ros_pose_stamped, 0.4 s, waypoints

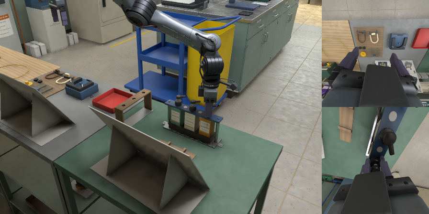R 394 -574 144, 0 0 -100, 76 65 0, 29. L 264 381 358, 0 0 -100, 0 -100 0, 94. Base. Camera -417 -1161 782, 58 62 -53, 73 -69 -1
right_pose: {position: {x: 0.3939, y: -0.5738, z: 0.1442}, orientation: {x: 0.419, y: 0.908, z: -0.001, w: 0.001}}
right_gripper: {position: 0.0287}
left_pose: {position: {x: 0.2637, y: 0.3808, z: 0.3580}, orientation: {x: 1.000, y: 0.000, z: 0.000, w: 0.000}}
left_gripper: {position: 0.0940}
base: {forward: 0.0000, left: 0.0000, turn_left: 0.000}

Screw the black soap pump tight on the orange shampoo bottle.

right_pose: {position: {x: 0.3941, y: -0.5737, z: 0.1431}, orientation: {x: 0.646, y: 0.764, z: -0.002, w: 0.000}}
right_gripper: {position: 0.0000}
left_pose: {position: {x: 0.2636, y: 0.3810, z: 0.3581}, orientation: {x: 1.000, y: 0.000, z: 0.000, w: 0.000}}
